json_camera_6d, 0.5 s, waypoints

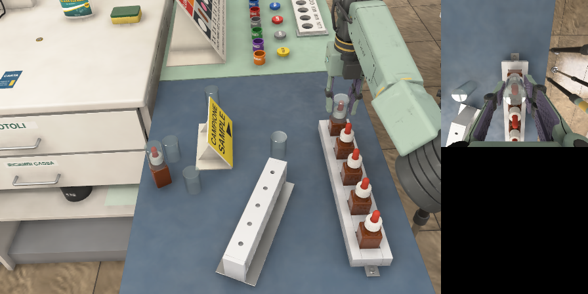R 272 -98 919, 8 70 71, 100 -5 -6, 35. Base. Camera 715, -8 -70 -71
{"arm": {"position": [0.272, -0.098, 0.919], "rotation": [0.011, -0.711, 0.703, 0.997, -0.048, -0.064], "gripper": 0.035}, "base": [0.000, 0.000, 0.000]}

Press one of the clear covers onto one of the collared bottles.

{"arm": {"position": [0.274, -0.095, 0.922], "rotation": [0.002, -0.711, 0.703, 0.997, -0.054, -0.058], "gripper": 0.026}, "base": [0.000, 0.000, 0.000]}
